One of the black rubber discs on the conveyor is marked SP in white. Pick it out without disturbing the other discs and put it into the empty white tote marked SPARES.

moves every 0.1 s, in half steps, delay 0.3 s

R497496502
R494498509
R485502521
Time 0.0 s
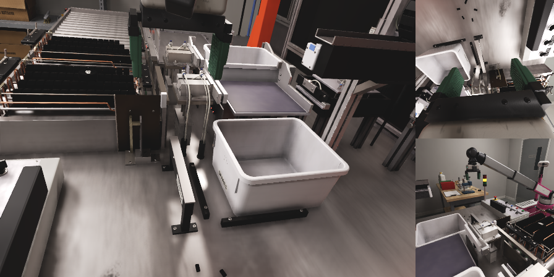C534 R492531341499600499403499476094e470492337

R472510542
R459516565497500499500
R448522586
R442524595496500498500
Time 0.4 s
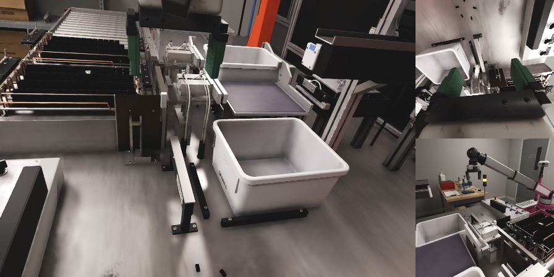C534 R491531343499600500403499476094e469492339

R440524598496500498500
R440524598496500498500
R440524598497500499500
R440524598496500500500
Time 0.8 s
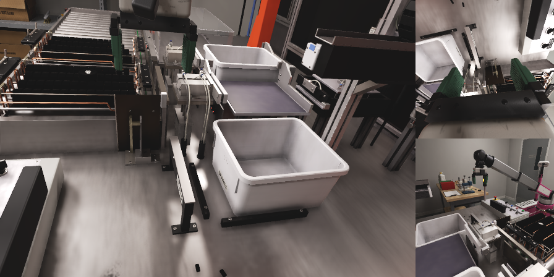C534 R480537360500600497403499476094e459497354

R440522598494498499500
R440522598
R440522598496500498500
R440522598494500499500
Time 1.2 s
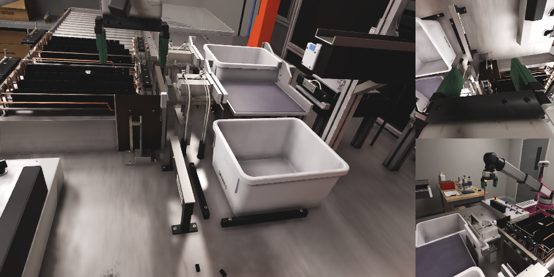C534 R468543380500600494403499476094e447503373

R440522598494500499500
R440522598496500498500
R440520598496500498500
R439520601
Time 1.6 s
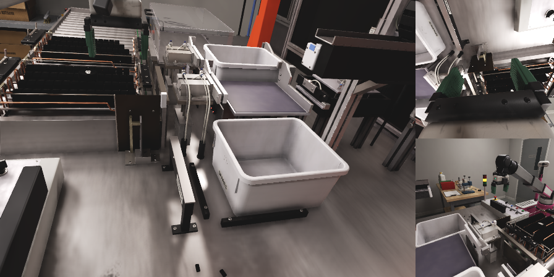C534 R457548398502600491403500476094e434508393

R439520601496500500500
R440520598
R441520597497500499500
R440522598497498499500
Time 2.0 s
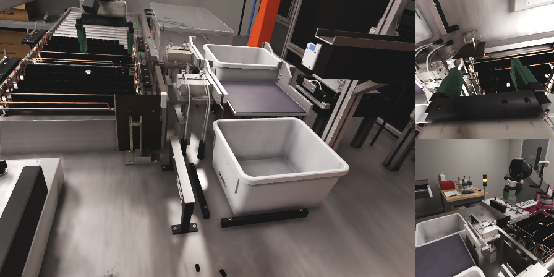C534 R443553420503599487403500476094e422513413

R440526598497498499500
R442528595
R451532582
R460534567500500500500
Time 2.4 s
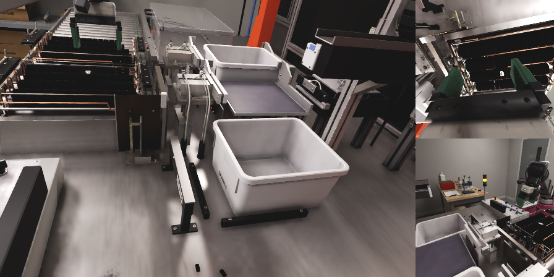C534 R433558438504599485403500475094e411518432

R472534545
R484528523
R494518509
hold
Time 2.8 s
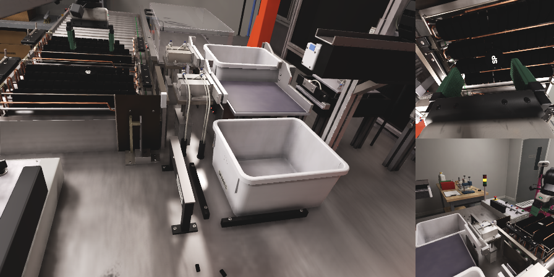C534 R422566456504599484403500475094e402524448

hold
hold
R497496499
hold
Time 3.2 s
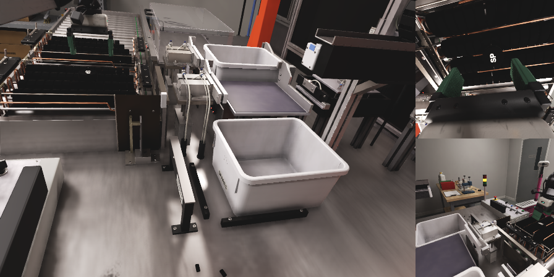C534 R420569458504599484403500475094e400529450

hold
R496494500
hold
R496494500
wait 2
R490504499497500499500
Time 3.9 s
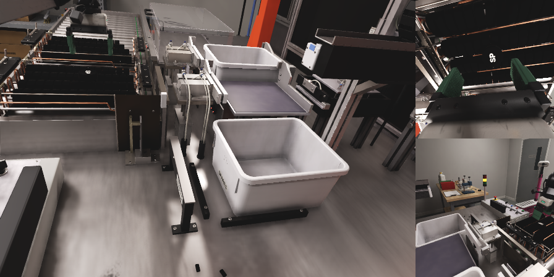C534 R420569458504599484403500475094e400528450

R484514498494500499493
R479532497490500495500
R479548497485500495489
R483554496486500497500
R492550498492500498500
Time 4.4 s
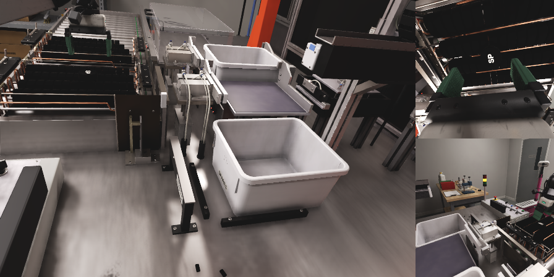C534 R419570458504598483403500475094e398530451

R494540499
R496532500500500500497
R498522501
R498512501
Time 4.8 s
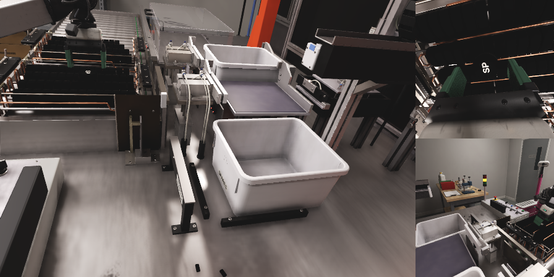C534 R416580457507596474403500475083e394540453

hold
hold
R498496501500500500460
R498496501500500500460
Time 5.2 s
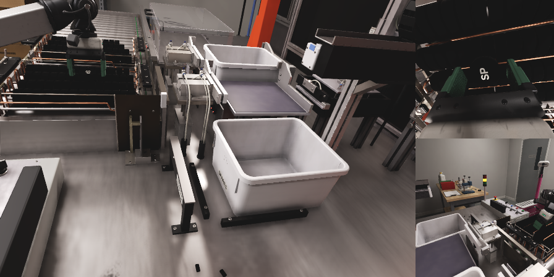C534 R416587457507596474403500475080e394545453

R498496501499500498460
R497496499499500498490
R497498499500500500490
R497498499500500500490
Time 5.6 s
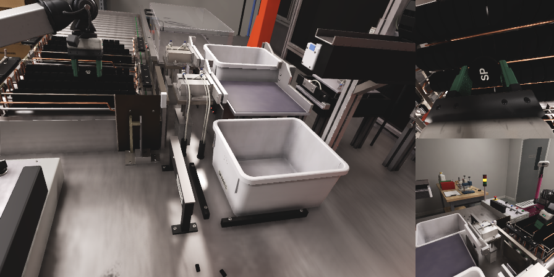C534 R416587457507596474403500475055e394546453

hold
hold
hold
hold
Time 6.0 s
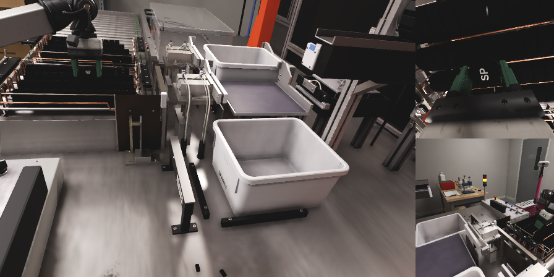C534 R416587457507596474403500475055e394546453

hold
hold
R498498501
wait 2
R498488501
R503474501
R511454495
R523440488
R545432478500496500500
R568430468500488500500
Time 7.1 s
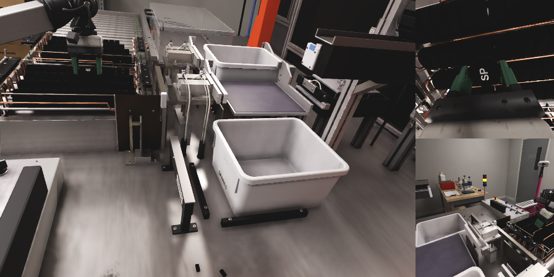C534 R416584457507596474403500475055e394544454

R584436460500482500500
R591448456499478498500
R596458453499474498500
R598462453499472498500
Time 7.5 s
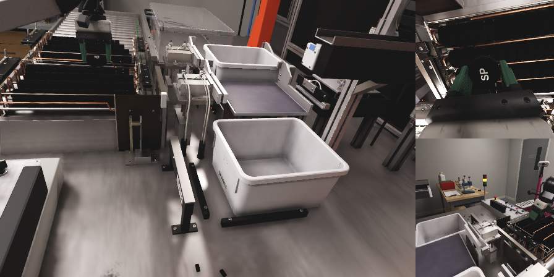C534 R427571452508596474405500470055e403532450

R600466452500470500500
R602472451500468500500
R600476452499464498500
R603478453501464497500
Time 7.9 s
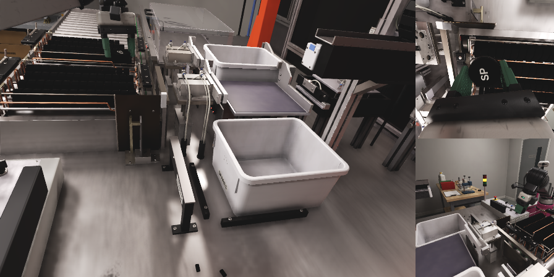C534 R448563443513596476412500453055e419524442

R601482454499464498500
R603486453500464500500
R604492454499464498500
R604496454499464498500
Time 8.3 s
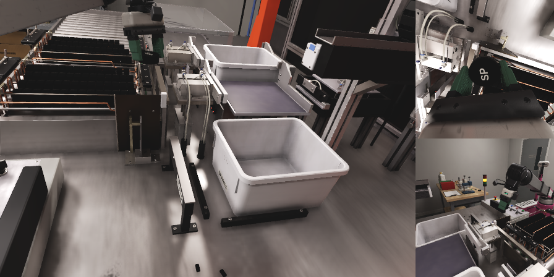C534 R467559434518596480424500435055e437520432

R603504457499464498500
R602510458502466499500
R602520458502468499500
R601528461500468500500
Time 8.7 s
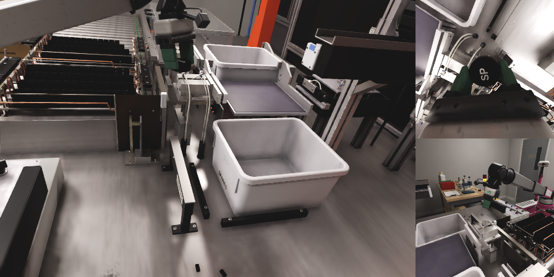C534 R491558424523596485446500416055e456518421

R600536464499470498500
R595542467499474498500
R590548466499478498500
R584552472500480500500
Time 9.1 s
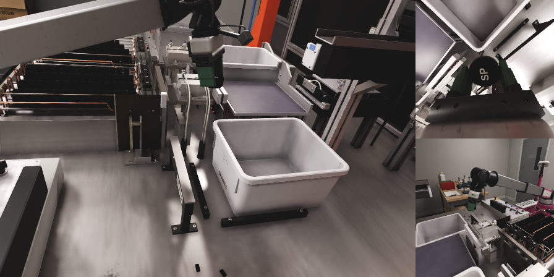C534 R513564416525596492468500405055e476522411

R572548475500486500500
R556540480
R536530489
R522520493
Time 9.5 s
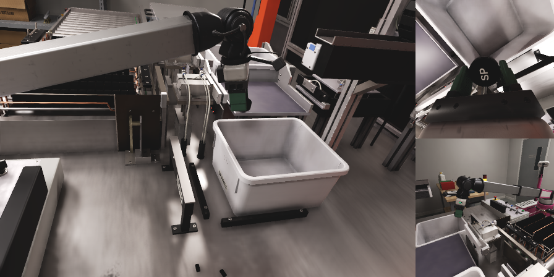C534 R532575409526596495483500401055e494532404

hold
R501498497
hold
hold
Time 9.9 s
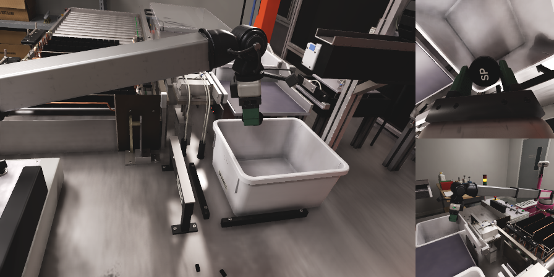C534 R539581407526596496484500401055e503539401

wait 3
R498494504
hold
hold
R497494499
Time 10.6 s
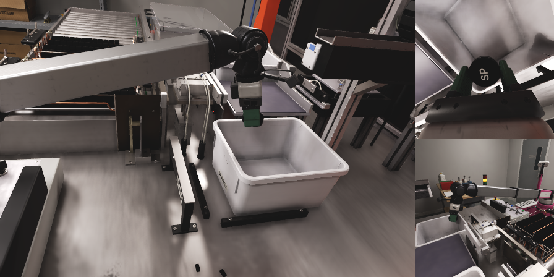C534 R540581407526596496484500401055e503539400

hold
R500502500
R500516500
R503540498
R506566498
R511590498
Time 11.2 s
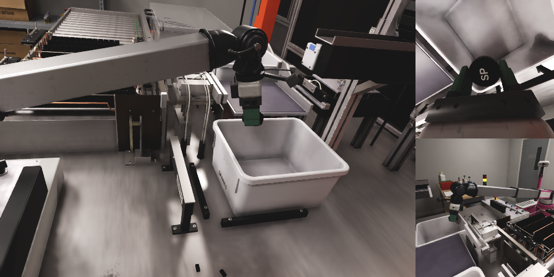C534 R540581407526596496484500401055e503539401

R511602495501498497500
R511602495
R509596496
R508586497
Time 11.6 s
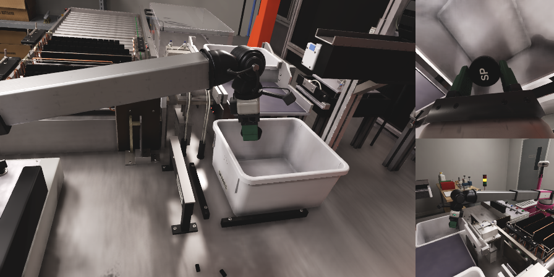C534 R541595407526596496484500401055e505551400

R508574497
R506560498
R504548500
R502532499
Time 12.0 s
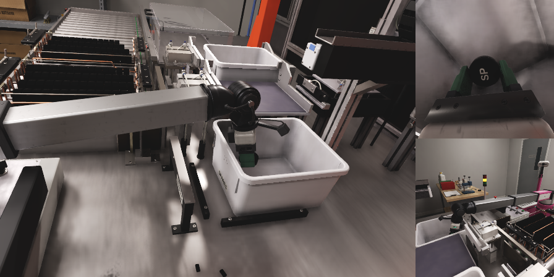C534 R544616406527596496485500401055e507571399

R500520500
R500510500
hold
hold
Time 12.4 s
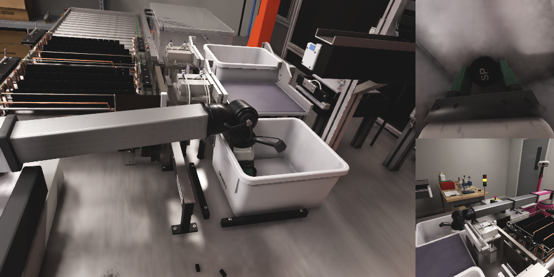C534 R545626405527596496485500401055e508581399

R498498501500500500519
hold
hold
hold
